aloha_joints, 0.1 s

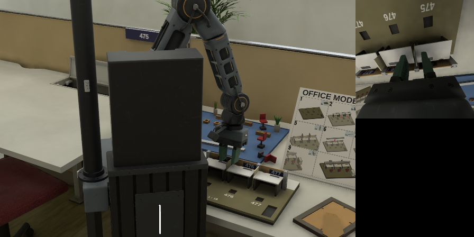R joints 87 19 142 -14 25 -34, 53 -264 97, -11 8 -99, 65 76 -1, 31. Torso joints 489. Base. Camera -1267 136 812, 91 -16 -39, -17 -99 0
[1.522, 0.324, 2.478, -0.244, 0.439, -0.589, 0.33, 0.489, 0.000, 0.000, 0.000]

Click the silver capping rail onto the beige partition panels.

[1.476, 0.236, 2.482, -0.202, 0.521, -0.649, 0.33, 0.489, 0.000, 0.000, 0.000]
